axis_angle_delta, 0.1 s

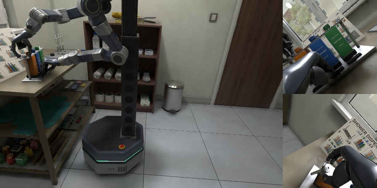R 483 172 924, 0 -1 -100, 97 23 0, 38, tips 14 19 124, 25 72 126, 6 72 125, -10 40 59, -22 40 54. L 438 51 790, 58 -2 -82, -82 2 -58, 0, tips 12 -48 122, 21 -49 125, 4 -52 126, -12 -46 121, -28 -49 110. Base. Camera -144 1173 1199, -5 -89 -45, -100 3 5

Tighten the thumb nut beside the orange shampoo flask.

right position: -0.1 0.0 -0.1; rotation: 0.00 0.02 1.00 25.0; gripper: 3.7; thumb: 0.0 0.1 0.1; index: -0.1 0.0 0.0; middle: 0.0 0.1 0.0; ring: 0.0 0.0 0.3; little: 0.1 -0.1 0.4
left position: 0.0 0.0 -0.4; rotation: 0.30 0.94 0.14 0.4; thumb: 0.3 0.1 0.1; index: 0.0 0.6 -0.2; middle: 0.0 0.5 -0.2; little: 0.0 0.0 0.0
base: 0.0 0.0 0.0
